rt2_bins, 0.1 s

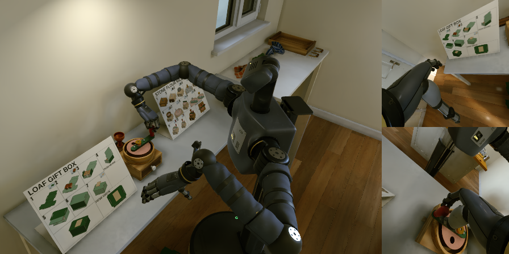R 470 -294 987, 0 0 -100, -76 65 0, 20, tips 12 30 124, 25 66 125, 7 65 125, -10 43 56, -22 42 51. L 455 285 1137, 0 0 -100, -98 18 0, 96, tips 15 28 114, 21 -121 114, 4 -122 115, -13 -122 112, -29 -118 91. Base. Camera 545 941 1954, -18 -77 -61, -98 17 7

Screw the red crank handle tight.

0 128 128 128 128 128 128 238 123 120 130 129 132 129 128 133 130 128 128 128 128 128 128 128 128 128 128 128 128 0 128 128 128 128 128 128 128 128 128 128 128 128 128 128 128 128 128 128
